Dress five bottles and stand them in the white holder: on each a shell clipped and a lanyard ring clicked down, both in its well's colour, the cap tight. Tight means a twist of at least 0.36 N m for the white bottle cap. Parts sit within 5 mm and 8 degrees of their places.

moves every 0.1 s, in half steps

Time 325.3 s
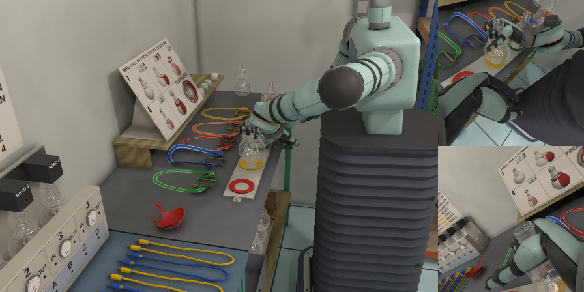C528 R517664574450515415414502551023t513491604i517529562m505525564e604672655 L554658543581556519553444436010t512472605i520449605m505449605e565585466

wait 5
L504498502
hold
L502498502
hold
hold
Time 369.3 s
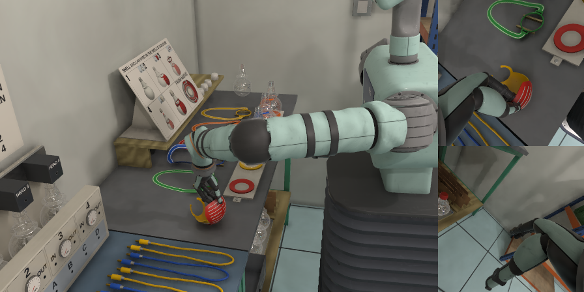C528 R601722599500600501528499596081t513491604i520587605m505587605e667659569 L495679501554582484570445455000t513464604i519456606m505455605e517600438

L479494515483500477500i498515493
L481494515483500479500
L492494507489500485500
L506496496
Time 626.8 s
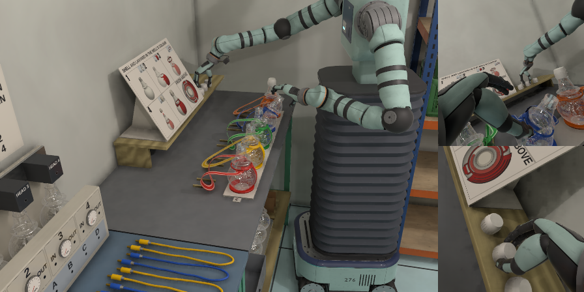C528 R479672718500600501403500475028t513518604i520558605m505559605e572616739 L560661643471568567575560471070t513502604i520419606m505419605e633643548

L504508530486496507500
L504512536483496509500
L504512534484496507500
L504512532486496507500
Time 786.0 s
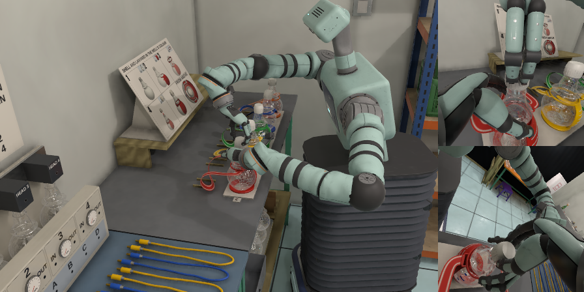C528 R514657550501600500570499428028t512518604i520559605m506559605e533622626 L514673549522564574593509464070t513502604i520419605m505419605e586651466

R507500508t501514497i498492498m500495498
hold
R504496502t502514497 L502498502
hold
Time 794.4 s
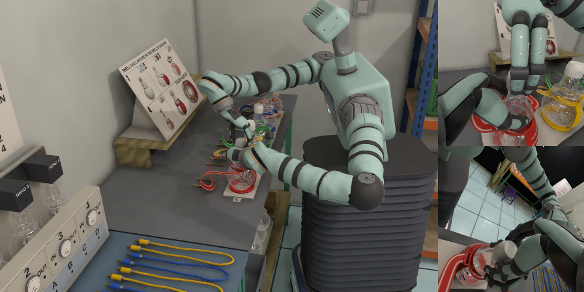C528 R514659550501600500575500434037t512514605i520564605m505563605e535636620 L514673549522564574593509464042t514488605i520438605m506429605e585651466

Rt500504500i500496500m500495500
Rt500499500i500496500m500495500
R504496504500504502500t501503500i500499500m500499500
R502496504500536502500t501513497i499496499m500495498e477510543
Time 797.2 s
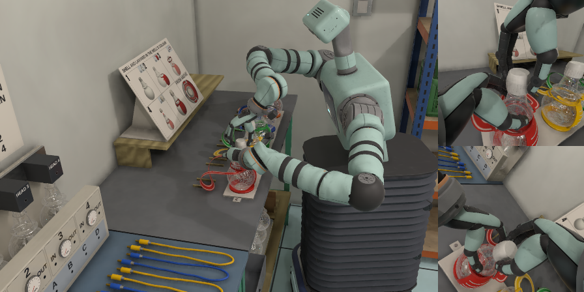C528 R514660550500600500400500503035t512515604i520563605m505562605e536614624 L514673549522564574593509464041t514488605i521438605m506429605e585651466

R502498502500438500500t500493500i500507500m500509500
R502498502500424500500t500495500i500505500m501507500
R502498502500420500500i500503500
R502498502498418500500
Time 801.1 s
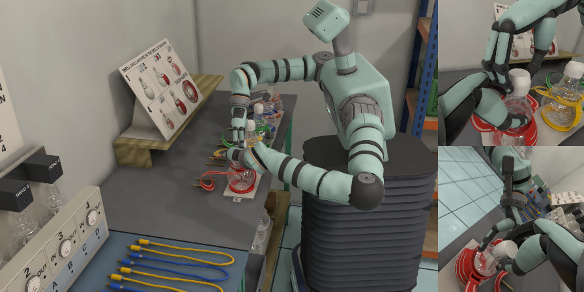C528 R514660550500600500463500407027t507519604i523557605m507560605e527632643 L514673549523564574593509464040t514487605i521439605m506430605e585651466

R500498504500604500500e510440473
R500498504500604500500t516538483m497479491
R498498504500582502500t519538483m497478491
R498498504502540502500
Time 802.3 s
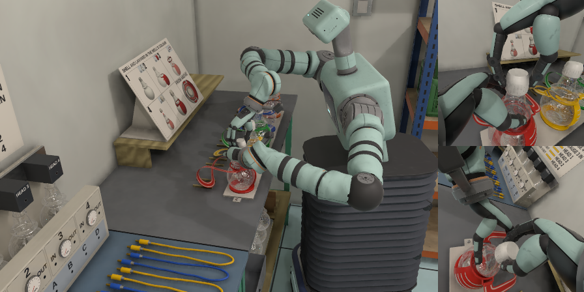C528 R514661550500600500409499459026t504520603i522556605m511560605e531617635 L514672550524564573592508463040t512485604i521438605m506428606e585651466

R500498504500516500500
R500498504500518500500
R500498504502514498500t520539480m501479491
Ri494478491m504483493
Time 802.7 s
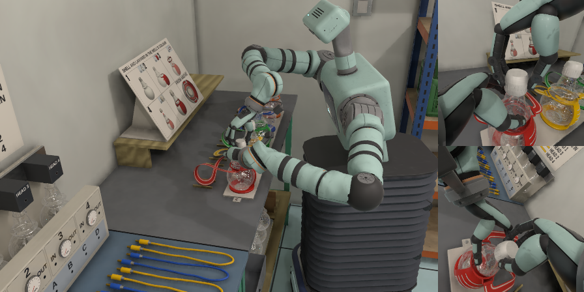C528 R514661550500600500406500467025t509520604i523558605m500558604e532616633 L514672550524564573592508462040t510486604i521438606m506428606e585651466

hold
hold
R500498504i496478492m502481492
R500498504500504500500
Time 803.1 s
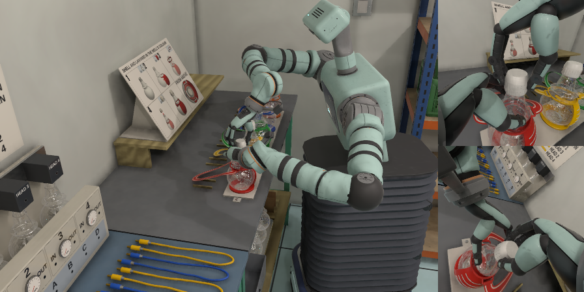C528 R514661550500600500406500467027t510520604i520559605m501559605e532616633 L514672550524564573592508462040t510486604i521438606m506428606e584651466

hold
hold
L502498502500500500500
Ri497477491
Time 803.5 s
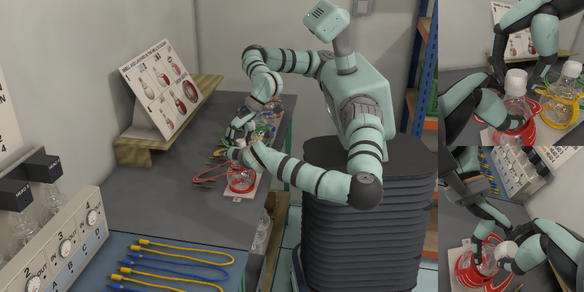C528 R514661550500600500406500467027t512519604i520559605m501558605e532616633 L515672550526565572592507461040t509485604i521438606m506428606e584651466

hold
hold
Rt515538480i495476490m503482492
L502498502500500500500
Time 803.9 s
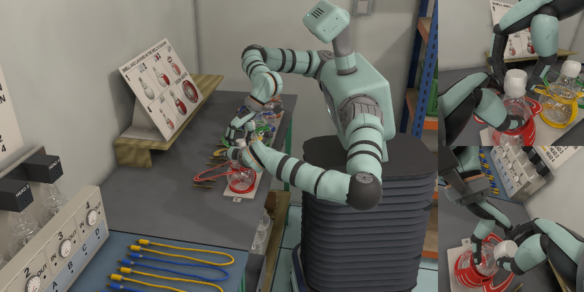C528 R514661550500600500406500467027t513519604i521559605m501558605e532616633 L515672550527565571591506460039t508485604i521438606m506428606e584651466

hold
Rt513538481i497477492
hold
Rt512535484i497479493m503484493 Lt508467489i497518495m498519495
Rt512529489i496482494m503487495 Lt506480496i498507498m499511497
Rt510524492i496484495m502489496 Lt505503502i499491501m499499500
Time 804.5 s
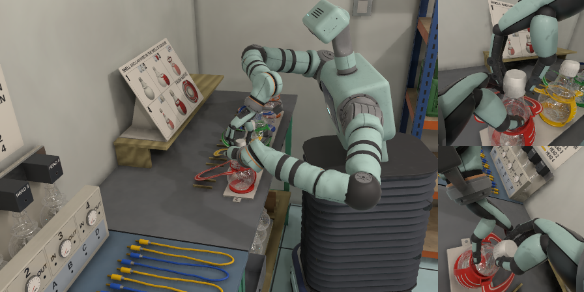C528 R514660550500600500406500467027t515519604i522559605m503558605e532616633 L515672550528565571591506459039t507485604i521438605m506428606e583651466

Rt508521493i496486496m502490496 Lt505516501i500482500m499492500
Rt507519495i496488497m502491497 Lt505519500i500481499m499491499
Rt497513497i497490497m502496498 Lt503519498i499488499m499491499
Rt493512498i497490498m502497499 Lt501510498m500497499
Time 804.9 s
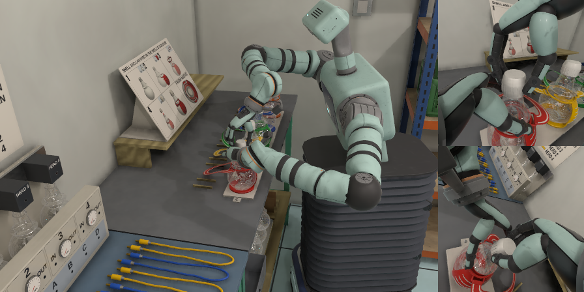C528 R514661550500600500405500468027t524519604i521561605m504556604e532615633 L515673550527565571592506460066t513499605i521421606m506421605e584651466

Rt492512498 Lt500501500
Lm500501500
Rt496513497 Lt499497501
hold
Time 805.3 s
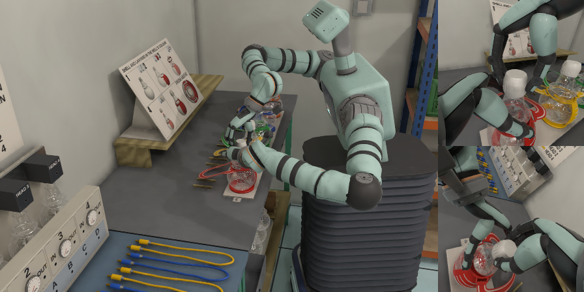C528 R514661550500600500405500469029t516517605i520560605m504558605e532615633 L515672550526565572592507461072t513503604i520419605m505419605e584651466

Rt498514497
hold
hold
hold
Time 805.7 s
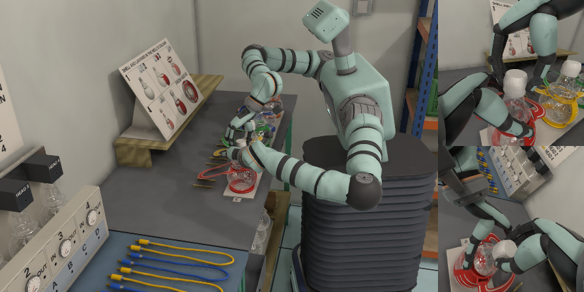C528 R514661550500600500405500469029t515518604i520560605m504558605e532615633 L515672550526565572592507461071t513502605i520419605m505419605e584651466

Rt499509499i498494499m501496499 L500496500502496502500t500497500i500504500m500505500
R502496502t500502500i500498500m500499500 L498498498502492504500t500496500i500505500m500506500
Rt500499500i500501500m500501500 L500498500502494502500t500496500i500505500
Rt500499500i500501500m500502500 Lt500496500i500503500
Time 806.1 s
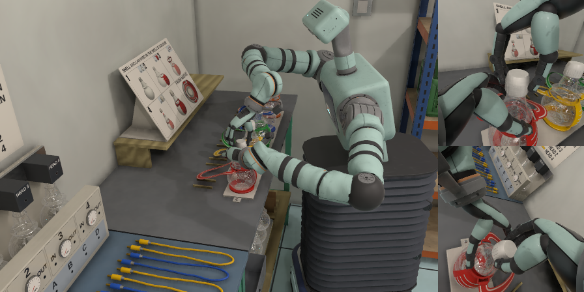C528 R514660550500600500405500469031t515516605i521561606m504558605e532615633 L514673549523564573593508464063t513499605i520423605m505424605e585651466

Rt500499500i500502500m500503500 Lt500498500m500502500
Rt500498500i500502500m500503500 Lt500494500i500504500m500504500
R502494502t500493500i500507500m500508500 Lt500501500i500501500m500501500
R502490502t499489500i499511500m501512500 L502496500t500495500i500503500m500502500
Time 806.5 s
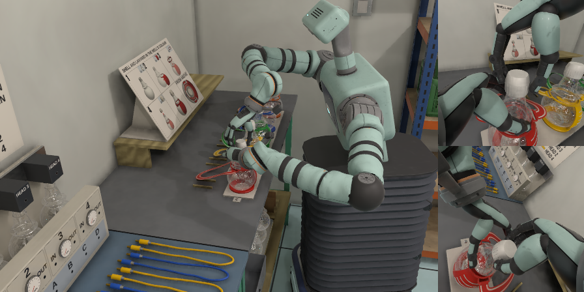C528 R514660550500600500405500469037t515514605i521564606m504563605e532615633 L514672549522564574593509464055t513495605i520427605m505427605e585651466

R504482502t498491500m501511500 L500494500t500501500i500499500m500498500
R504472502 L500492498
R502466502 L500482494
R502464502 L499470490
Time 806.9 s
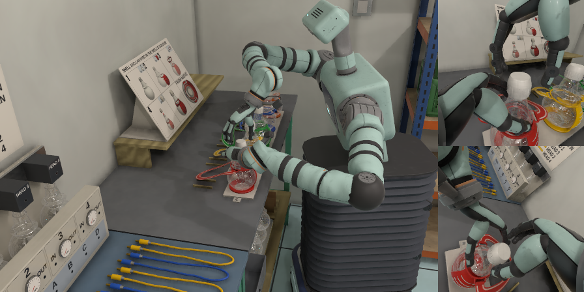C528 R514656550500600500405500469056t513505605i520573606m505573605e533612633 L514671549523564574593509464056t513495605i520426605m505426605e586650466

R502466502 L497460486
R504466504 L495454484
R504458504500500502500 L495448484
R503450512498502504500 L497444486
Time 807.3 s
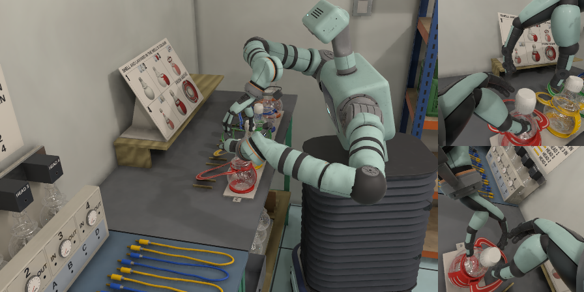C528 R514649550500600500405500469057t513504605i520574606m505574605e534608633 L512663545522564574593509464057t513496605i520426605m505426605e586645465

R499452552497506510500 L500440494
R496460594497508514500 L502438502498500502500
R494472620495508512500 L505436516494504506500
R494484630498506508500e495494618 L512438535489510511500
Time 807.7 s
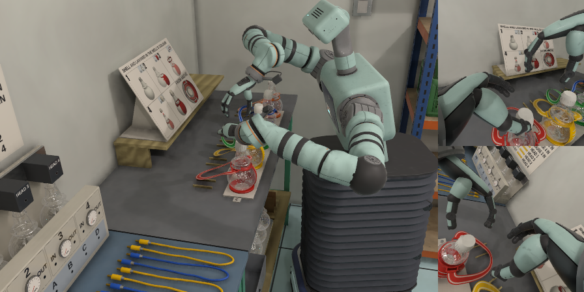C528 R513639567491600497404490474057t513504605i520574606m505574605e533601651 L512648544522566572592510463057t513496605i520426605m505426605e584638465

R494492632500506506500e502504620 L520458561485518517500
R494494634500506506500e512512625 L527482582483522519500
R492496634500504504500 L528494594483522519500
R494494632500504504500 L530498598483522519500
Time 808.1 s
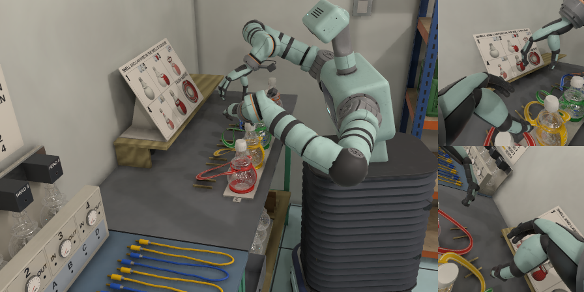C528 R510638596486599495404485477057t513504605i520574606m505574605e536603679 L517643561522577559584516448057t513496605i520426605m505426605e572635469

R494496632502504504500 L530500600485524519500
R494496634502504502500 L530500600485524519500
R494494634500504502500 L530500600485522517500
R496494634500504504500 L530498600487522517500
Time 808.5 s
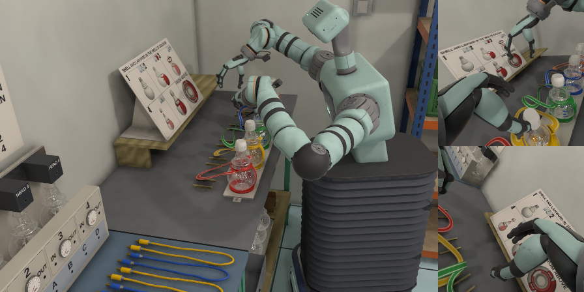C528 R508637626482598495404482480057t513504605i520574606m505574605e551609706 L523644582520587545571519432057t513496605i520426605m505426605e553636481

R496496632500504504500 L530496600487522517500
R494496630500504502500 L532494598487522517500
R494494630500504502500 L532492598487522515500
R496494630500504504500 L530490598487522515500
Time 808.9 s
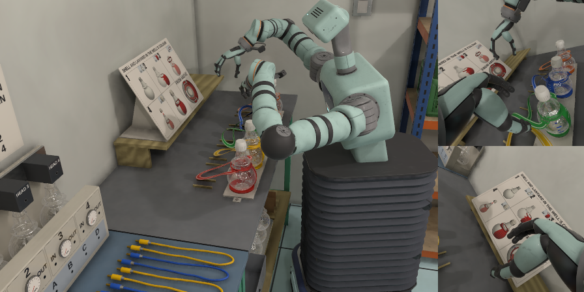C528 R506637655480598494404479483057t513504605i520574606m505574605e577613724 L529644604516593532556518419057t513496605i520426605m505426605e536632501

R496494630500504504500 L530488596487520515500e449476611
R494494628502504504500 L532488594489518515500
R494494626502504504500 L532488594489518513500
R496494626500504504500 L532486592489518513500
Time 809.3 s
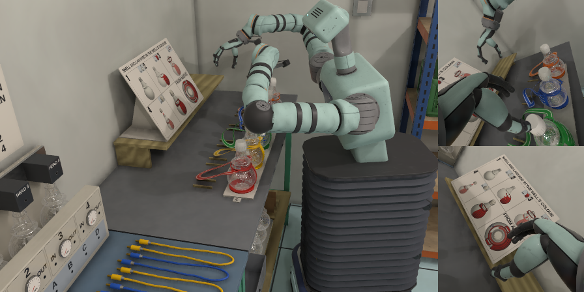C528 R504636684476597495404476485057t513504605i520574606m505574605e601610727 L535642625509598520541514410057t513496605i520426605m505426605e527624525

R496496620500504504500 L533488588491516511500
R497496612502504504500 L531490582491514509500
R496496600502504506500e516506501 L527494574491512509500
R496498588502504506500 L526496566494510508500
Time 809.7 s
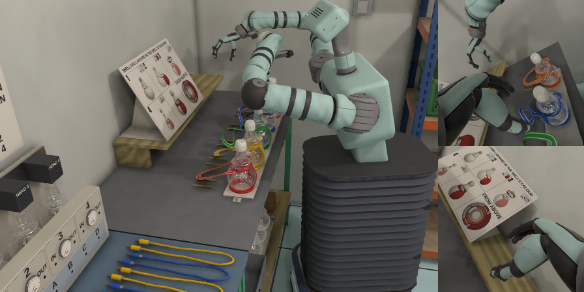C528 R503636710473596494405472488057t513504605i520574606m505574605e609609727 L541640643503599510530509405057t513496605i520426605m505426605e527617547

R499498574502506506500 L524500560496506508500
R500498564502506506500 L523508552496504506500
R501498550502506506500 L518518537496502504500
R502500536503506508500 L512526525496500502500
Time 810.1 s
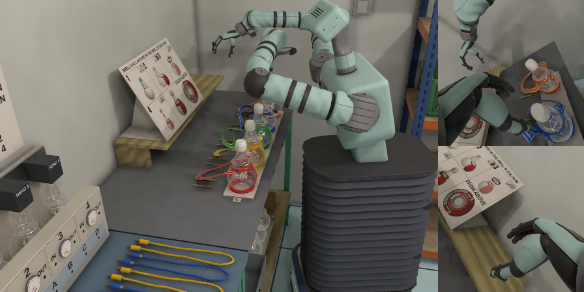C528 R502637725468595496406468492057t513504605i520574606m505574605e611609727 L545643655499600505526505404057t513496605i520426605m505426605e530614560

R501498518 L507528510498500500500
L504526500
L502516498
hold
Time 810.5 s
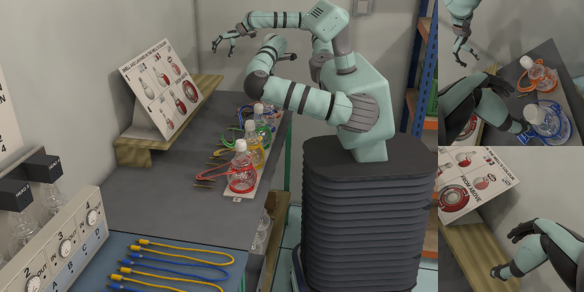C528 R502637728466594497406466493057t513504605i520574606m505574605e612609727 L545648656499600504526504404057t513496605i520426605m505426605e530617562

hold
hold
hold
L502496496
R502494494 L502496494
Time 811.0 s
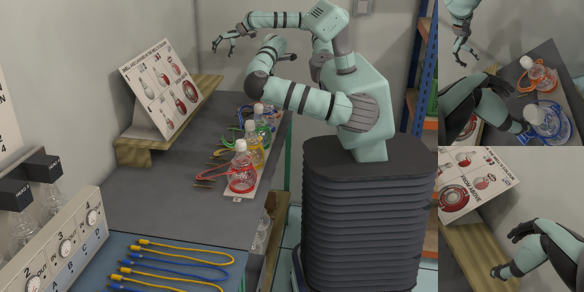C528 R502637728466594498406466493057t513504605i520574606m505574605e612609727 L545648656499600504526504404057t513496605i520426605m505426605e530617562

R502494492
L502498496
hold
hold
Lt500501500i500501500m500501500
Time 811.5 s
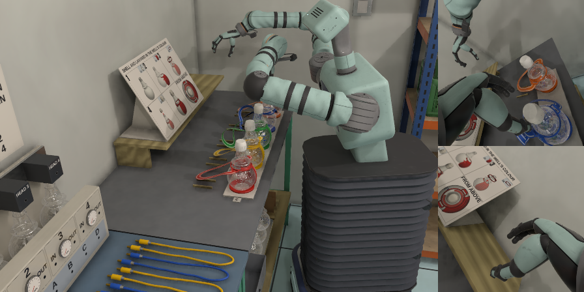C528 R502637728466594498406466493057t513504605i520574606m505574605e612609727 L545649656499600504526504404057t513496605i520426605m505426605e530617561

L506504496500500504500t500497500i500504500m500504500
L510512495501502508500e498512502
L510516495501502510500e498516504
L508520495499502510500
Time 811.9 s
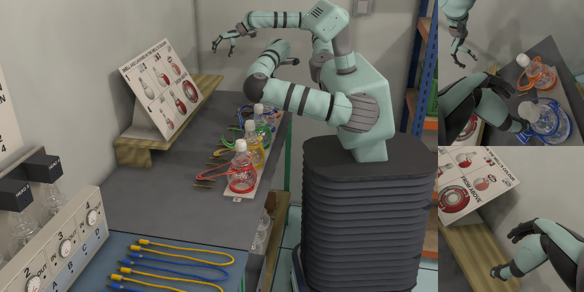C528 R502636727466594498406466493057t513504605i520574606m505574605e612609727 L547652655493600505525506403051t513493605i520429605m505429605e529619561

L506524496499502510500t500494500i500504500m500503500
L504528498500500506500t500500499i500501500m500501500
L502528498t500495500i500503500m500503500
L500524498500500502500t500502500i500498500m500499500
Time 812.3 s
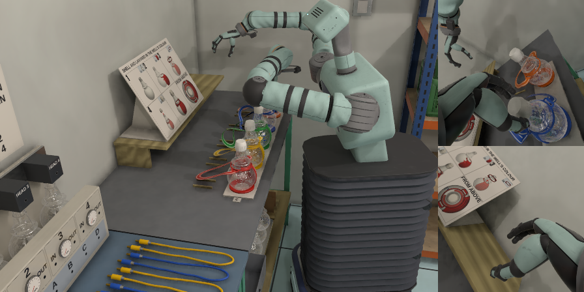C528 R502637728466594498406466493057t513504605i520574606m505574605e612609727 L547658655490599504524507403047t513491604i520432605m505431605e529622562

L500514498t500501500
hold
R502496498
hold
Lt500497500i500503500m500503500
Lt500495500i500505500m500505500
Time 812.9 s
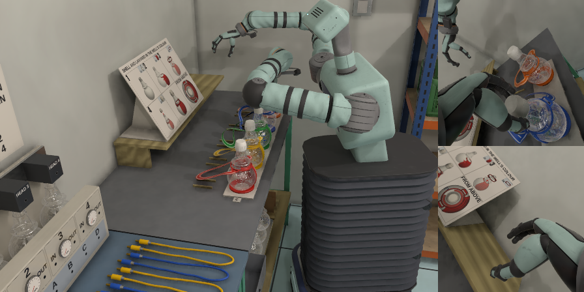C528 R502637728466594498406466493057t513504605i520574606m505574605e612609727 L547660655489599504524507403049t513491604i520430605m505430605e529623562

Lt500495500
Lt500495500i500505500m500505500
Lt500496500i500505500m500505500
Lt500496500i500505500
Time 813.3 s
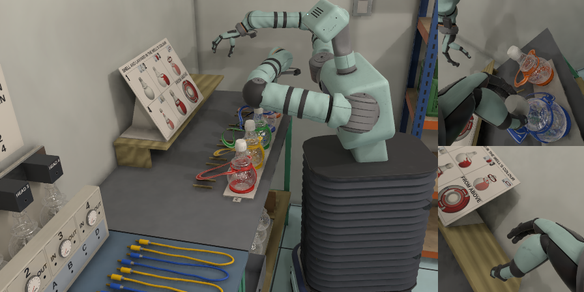C528 R502637728466594498406466493057t513504605i520574606m505574605e612609727 L547660655489599504524507403035t513485604i520437605m505437605e529623562

Lt500496500i500505500m500504500
Lt500496500i500505500m500504500
Lt500501500i501500500m500505500
Lt500496500i500502500m500501500
Lt501487498i499506499m500504499
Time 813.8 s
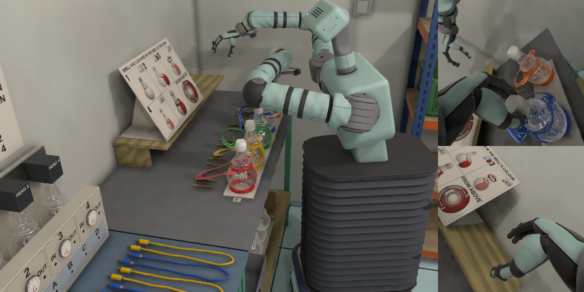C528 R502637728466594498406466493057t513504605i520574606m505574605e612609727 L547660655489599504524507403032t513485605i520440606m505440605e529623562

Lt501478495i499510498m500506498
Lt501484496i499508498m500506498
Lt501483496i499510498m500508498
Li499511497m500509497
